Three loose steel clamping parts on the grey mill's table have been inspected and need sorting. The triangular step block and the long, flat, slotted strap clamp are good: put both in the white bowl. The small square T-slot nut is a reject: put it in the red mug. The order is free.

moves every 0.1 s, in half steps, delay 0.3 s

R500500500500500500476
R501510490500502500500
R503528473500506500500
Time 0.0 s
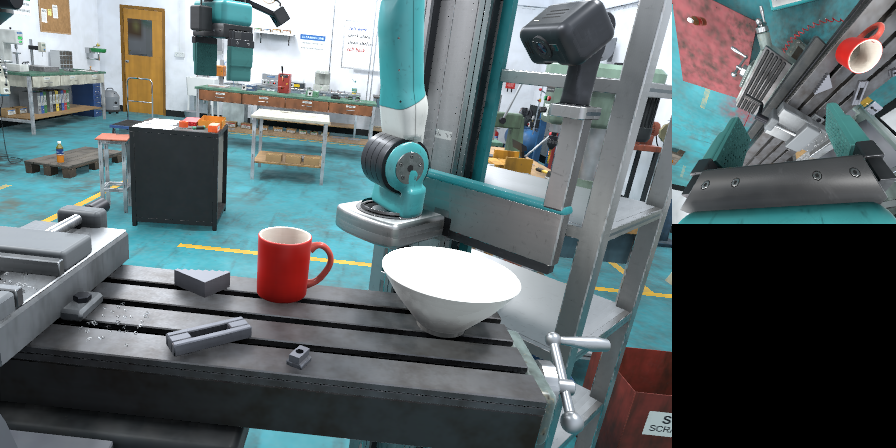C518 R453512463500600500567500426094e524459495

R505550457502512498500
R507566443502518496500
R507576435502524496500
R508582433502528496500
R508584433502530496500
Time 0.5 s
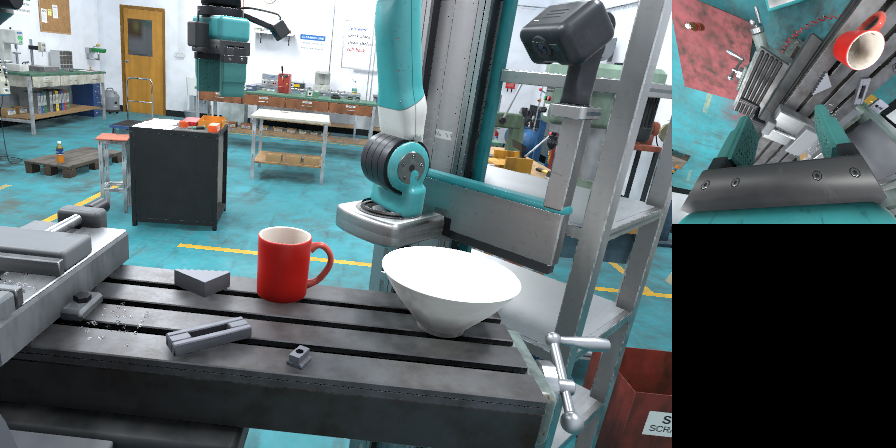C518 R454522454502600501561500421070e520460492

R509582435500532496500
R509586435500534496500
R507588439502532496500
R507590441502530496500
R506586447500528496500
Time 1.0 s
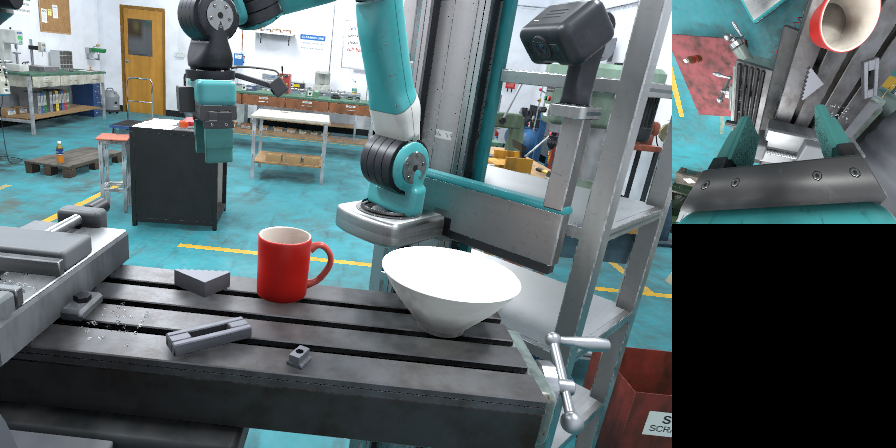C518 R456544437506600502535499406070e509464480

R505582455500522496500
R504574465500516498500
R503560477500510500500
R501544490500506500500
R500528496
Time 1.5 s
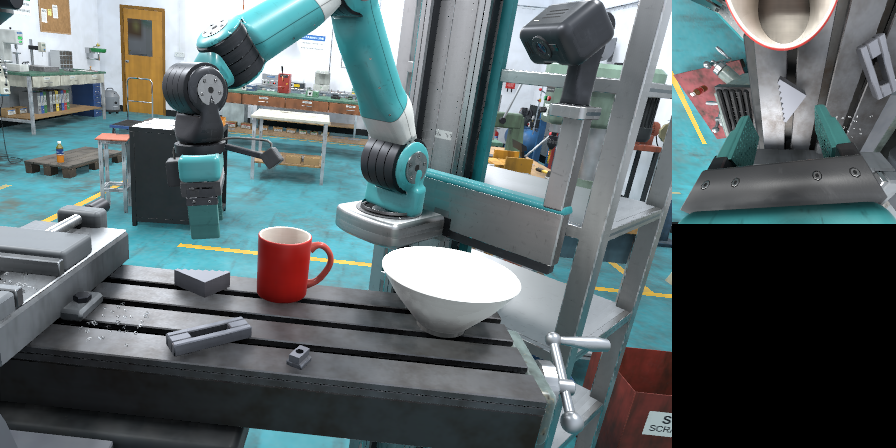C518 R458568423510599502513500401070e498473467

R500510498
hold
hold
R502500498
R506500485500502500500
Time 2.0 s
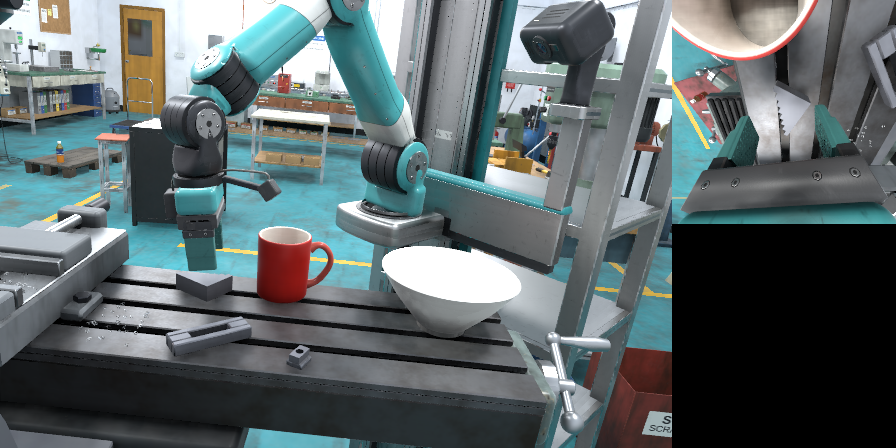C518 R458574422510599501510500401070e496475464

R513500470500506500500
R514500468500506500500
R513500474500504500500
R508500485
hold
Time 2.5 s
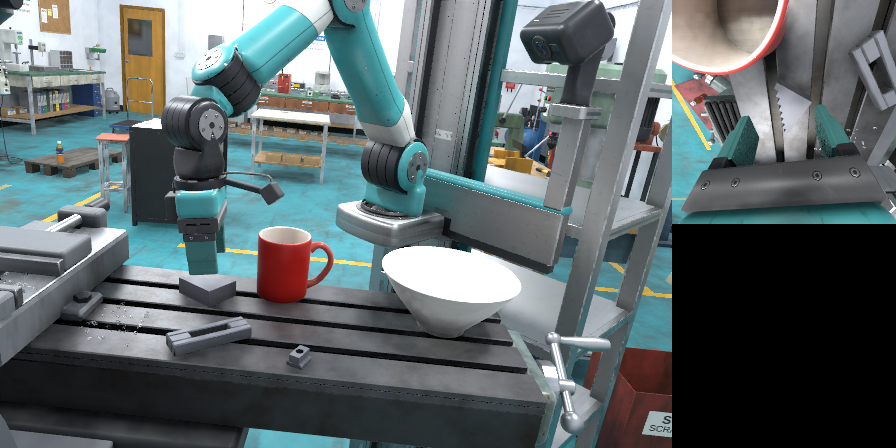C518 R460574417510599501507500400070e497476461

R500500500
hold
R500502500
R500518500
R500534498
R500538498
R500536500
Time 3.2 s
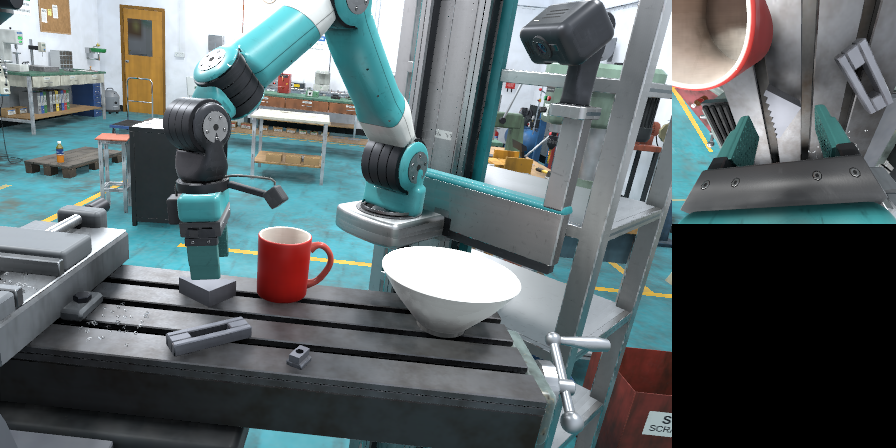C518 R461575415510599501507500400070e496477460

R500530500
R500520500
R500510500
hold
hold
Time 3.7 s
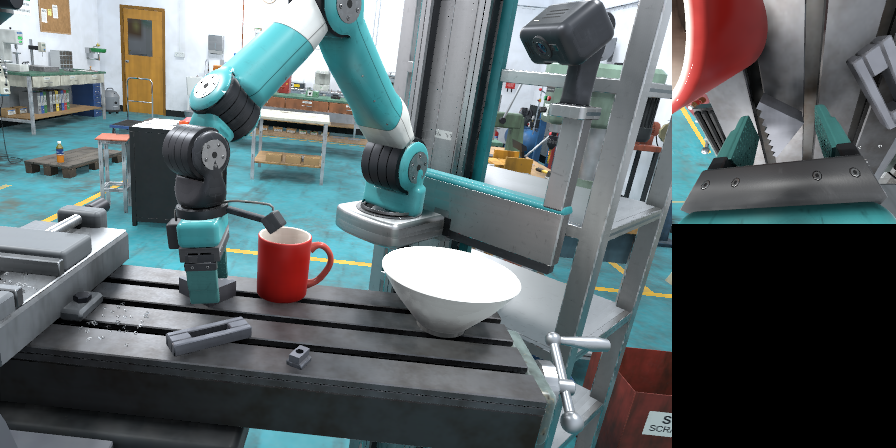C518 R461584414511599501507500400070e493481456

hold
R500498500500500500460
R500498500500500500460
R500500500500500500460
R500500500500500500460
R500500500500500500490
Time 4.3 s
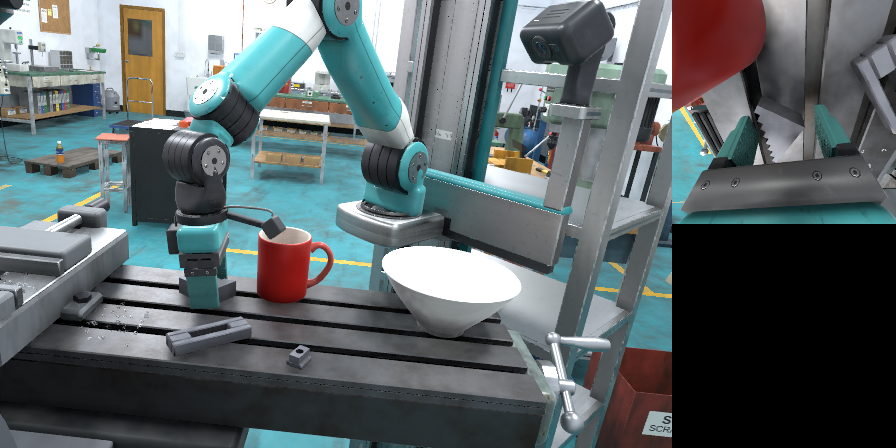C518 R461585414510599501507500400053e493481456

R500500500500500500490
R500490500500500500490
R500472500
R502446500
R504422500
R512408499
R524404497
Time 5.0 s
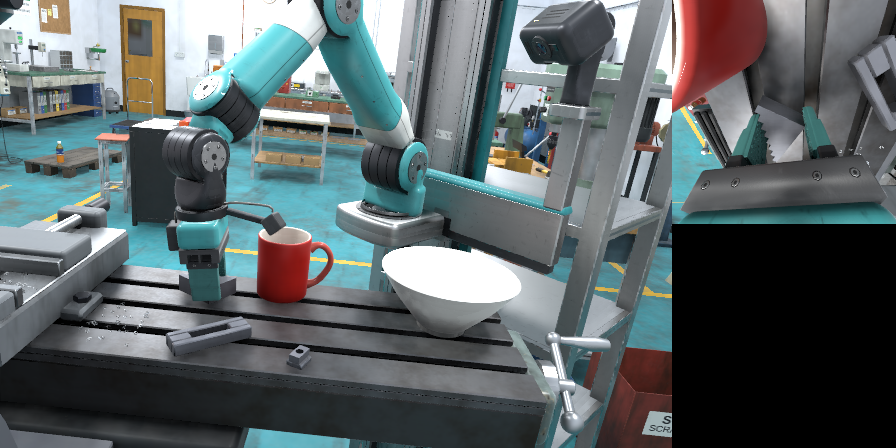C518 R461581414511599501507500400045e495479458

R540408495500500500500
R558418495
R574432495
R586450494
R596464493
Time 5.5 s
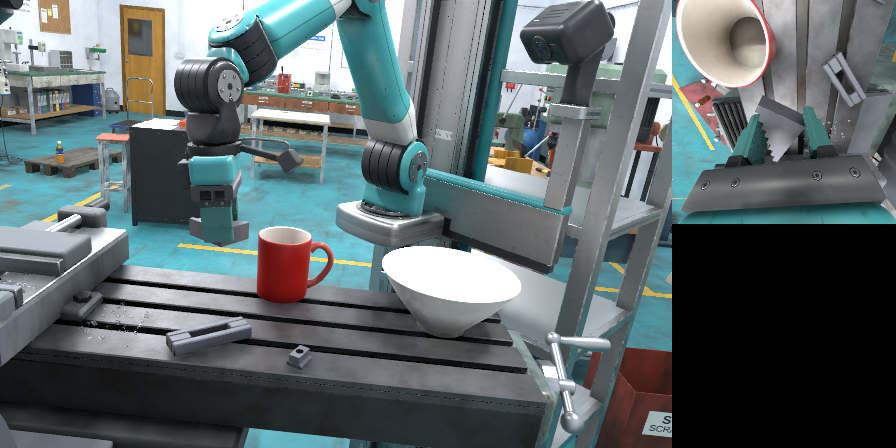C518 R468557414510599501506500400045e507469468

R598478495
R600490494
R602500494
R604506492
R602512492
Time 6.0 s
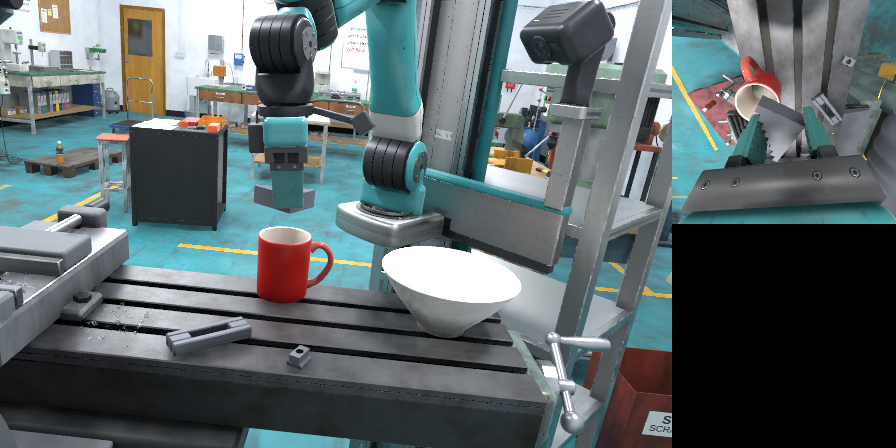C518 R493547412510599501507500400045e521463475

R602518492
R602522494
R598526495
R590528494
R584530492
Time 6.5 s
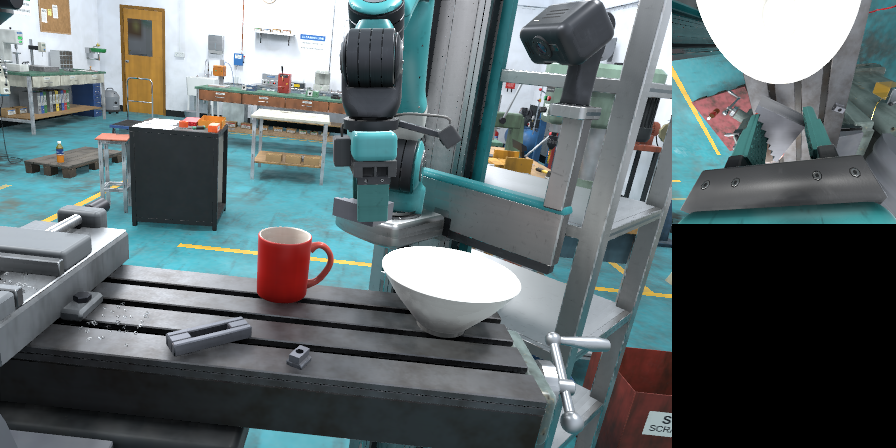C518 R521550411510599501507500400045e529462476

R570528496
R554524498
R538520498
R522514497
R510506499
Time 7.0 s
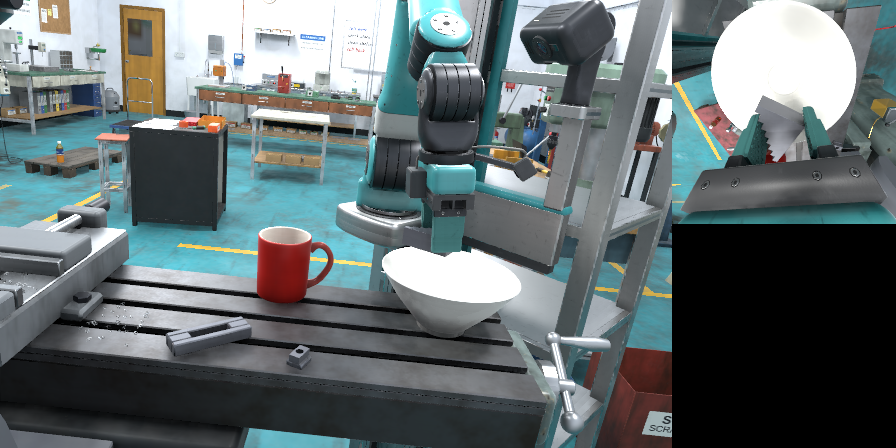C518 R543558409510599501507500400045e534463472

hold
hold
hold
R498518496
R495538494
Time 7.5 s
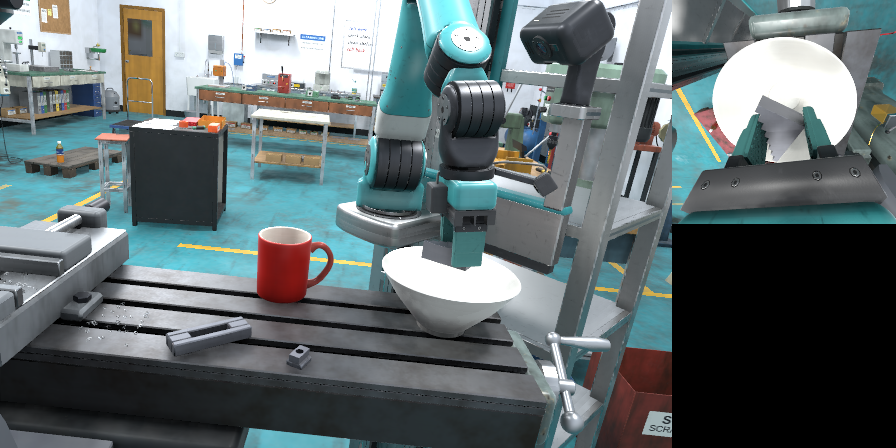C518 R547561409510599501507500400045e535464470

R498550496
R500552500
R500548500
R500540500
R500528500
R500520500
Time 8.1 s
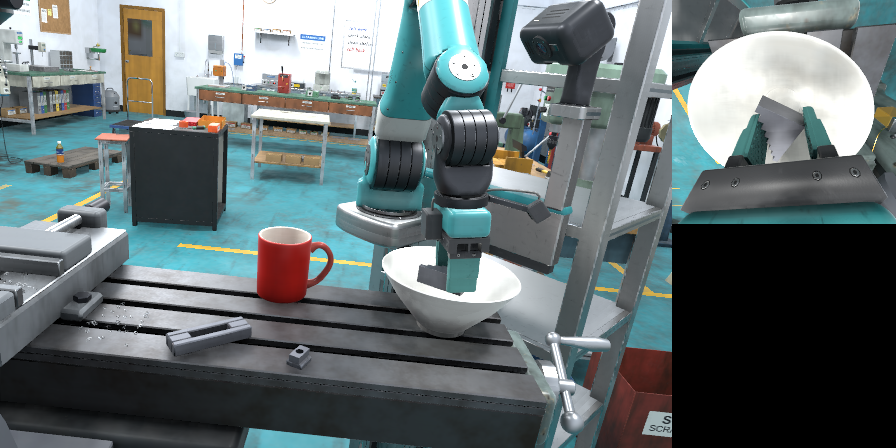C518 R547573408511599501507500400045e536467461

hold
hold
hold
R500498500
R500500500500500500514
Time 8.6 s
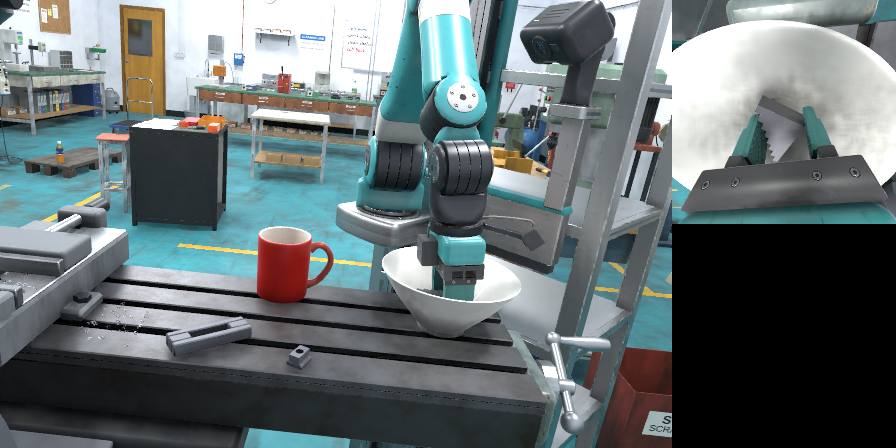C518 R547579408510599501507500400045e536469457

R500500500500500500510
hold
hold
hold
hold
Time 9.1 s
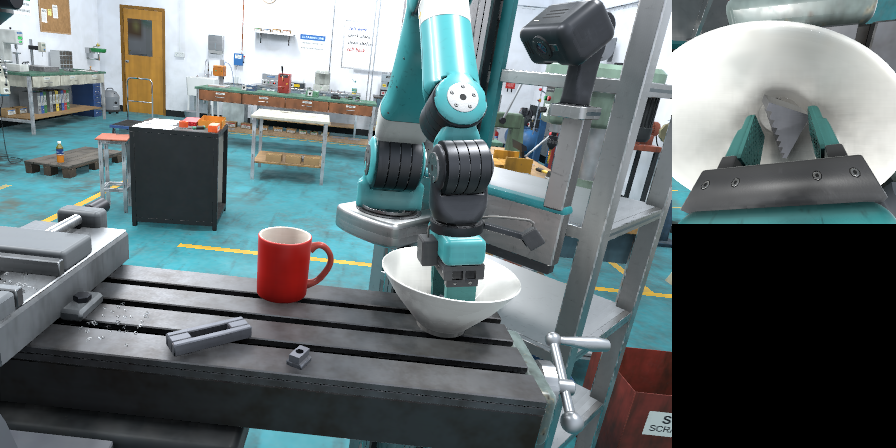C518 R547579408510599501507500400055e536469457

R498478500
R492454499
R469440494500496500500
R442438485500494502500
R421450481498490502500
R409462476498484502500
R402476475500480504500
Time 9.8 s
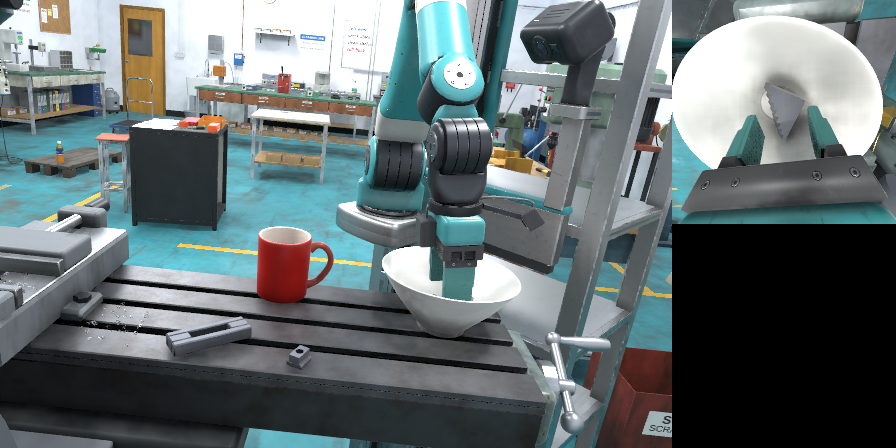C518 R542569407510599501508500400055e533466464

R398486474501478506500
R398494474499476506500
R398498474498476504500
R396504474498476504500
R400510473499476506500
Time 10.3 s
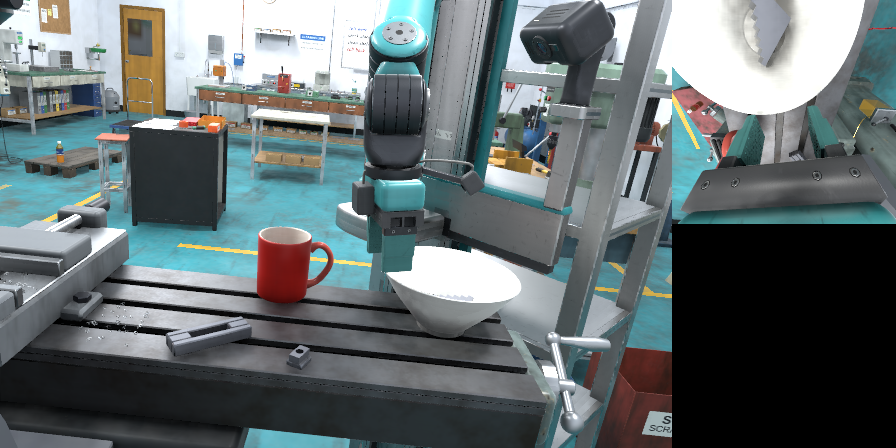C518 R516561400507600501525499403055e524467462

R398516472499476506500
R398522474499478506500
R405530477498480504500
R415536478498484504500
R431542480498488504500
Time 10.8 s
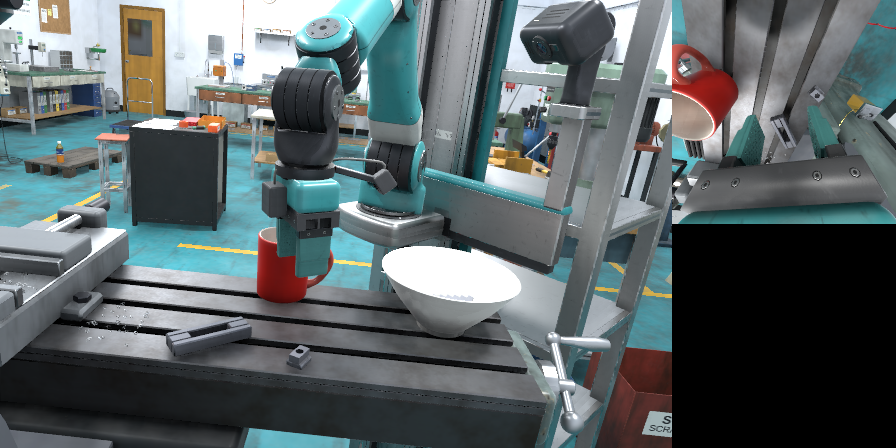C518 R488563393503600501547500412055e512475453

R448544486498492502500
R469540492
R483534496
R496520496
R500506500
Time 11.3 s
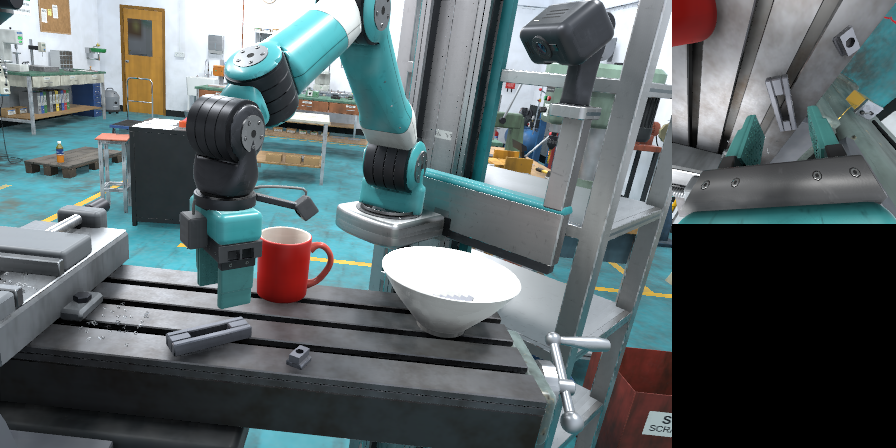C518 R469573388501600500557500418055e502485445

hold
hold
R500516498
R500532498
R500536498
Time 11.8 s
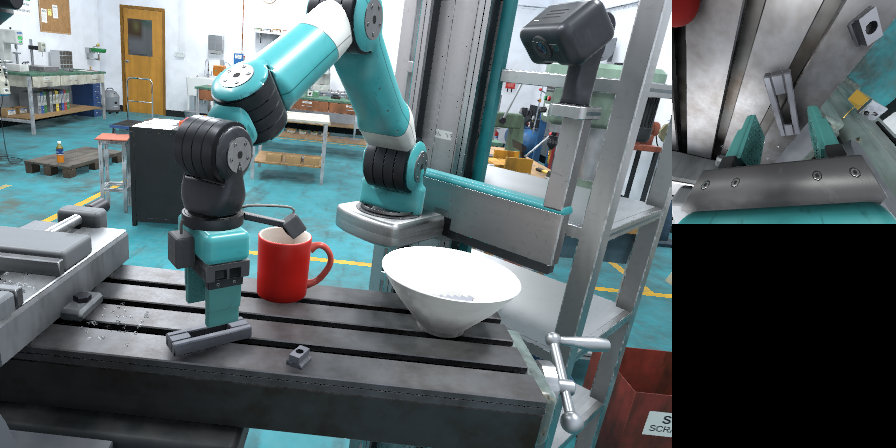C518 R468577388500600500557500418055e501486444

R502530500
R500524498
R500516500
R500510500
hold
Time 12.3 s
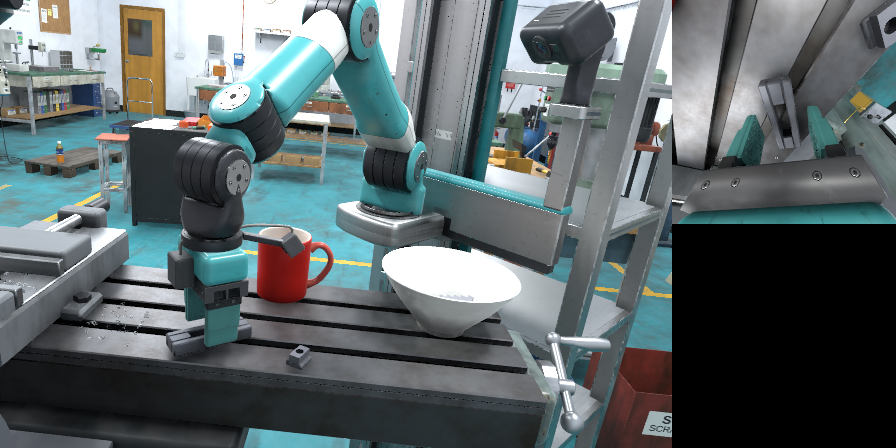C518 R468585387500600500557500418055e500490441

hold
hold
R500500500500500500460
R500500500500500500460
R500500500500500500460
R500500500500500500468
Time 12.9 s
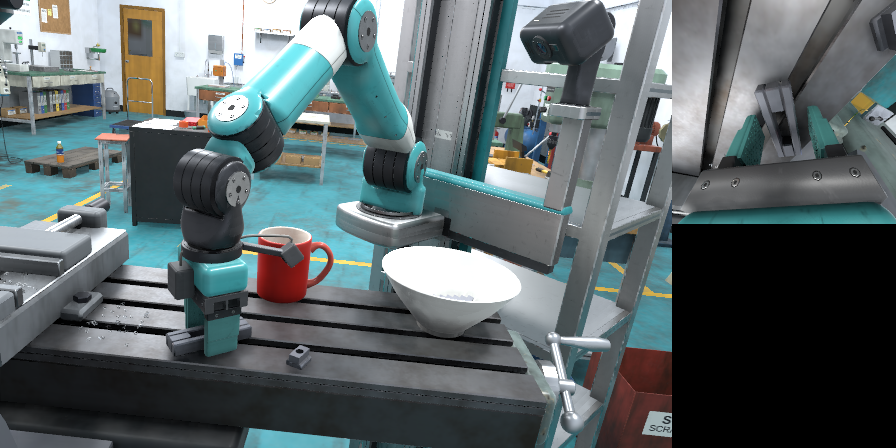C518 R468586387500600500557500418055e499490441

hold
hold
R500488500
R502470500
R513450505
R531434510
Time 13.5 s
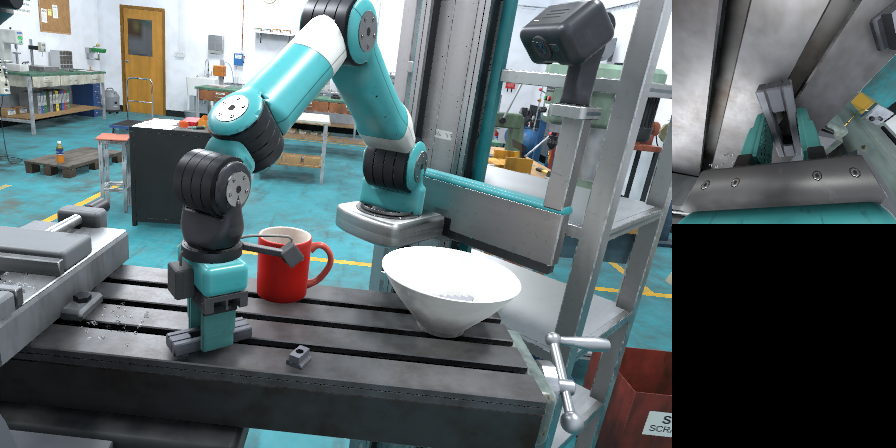C518 R468586387500600500557500418031e500490441

R552430516
R571436522
R582450527
R590458530500500500500
R592466530
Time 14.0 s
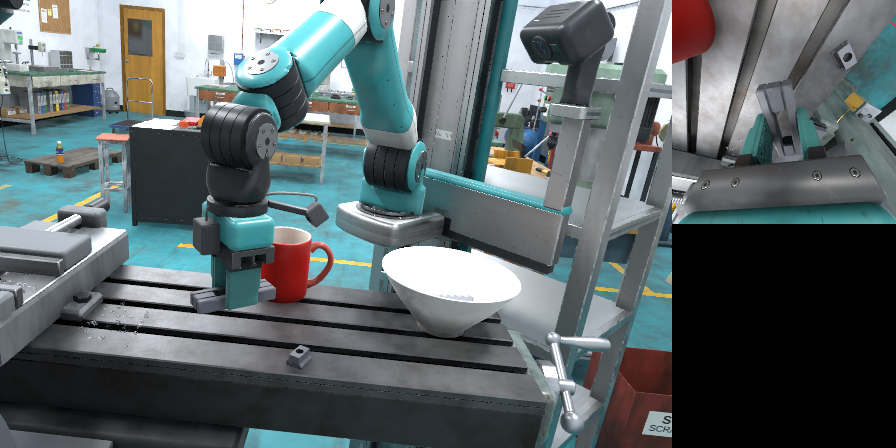C518 R478570390500600500557500418031e508479449

R594472529
R596474531
R596480531
R598484531
R598486529
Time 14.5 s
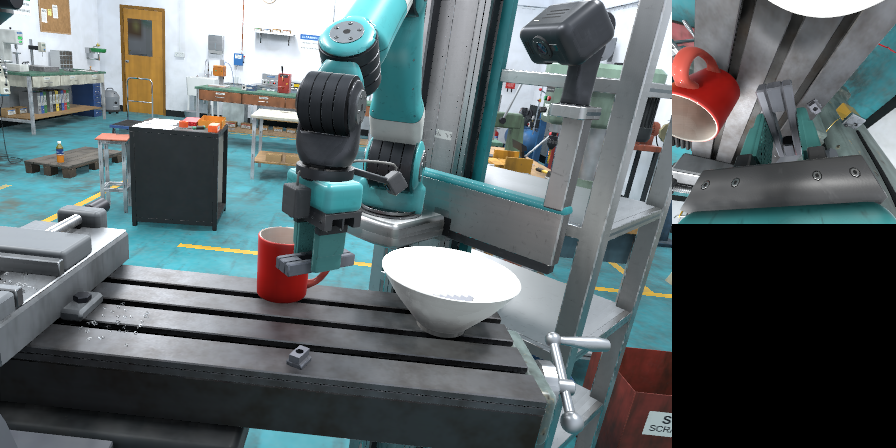C518 R504561399500600500557500418031e522468461

R594490529
R592494530
R584500529
R571506524
R556510516
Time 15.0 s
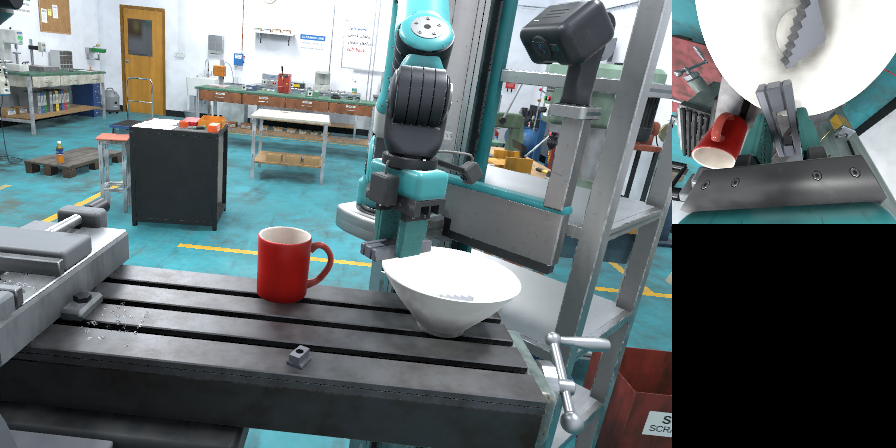C518 R530558407500600500557500418031e533463471

R540516512
R521514506
R508506503
hold
hold
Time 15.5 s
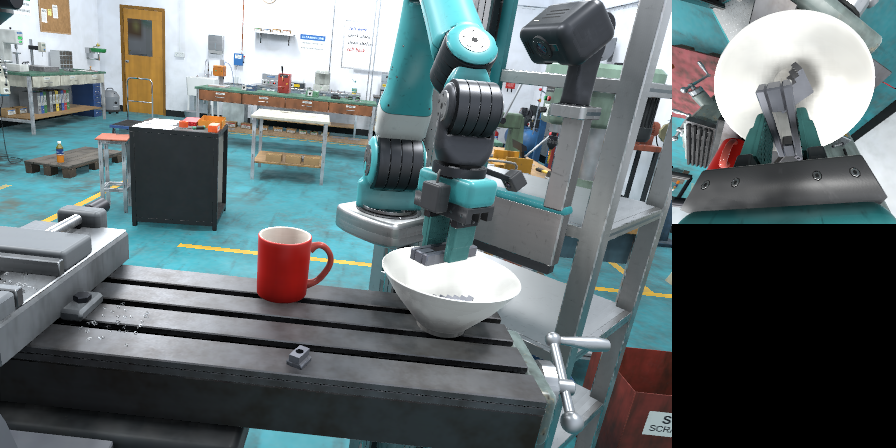C518 R543562412500600500557500418031e537463472

hold
R498518498
R496538498
R498544500
R500538502
R500530500
